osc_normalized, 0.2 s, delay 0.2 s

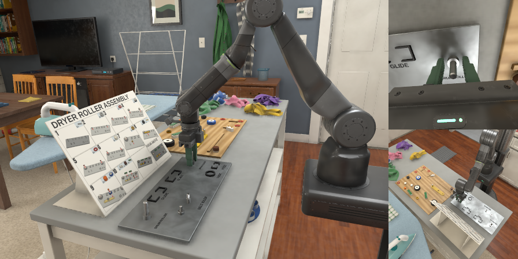R 560 57 26, -1 0 -100, 0 -100 0, 34. Base. Camera 178 957 484, 36 -87 -33, -93 -37 -4

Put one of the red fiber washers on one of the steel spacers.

[-0.015, -0.126, 0.246, 0.000, -0.009, 0.021, 0.25, 0.000, 0.000, 0.000]
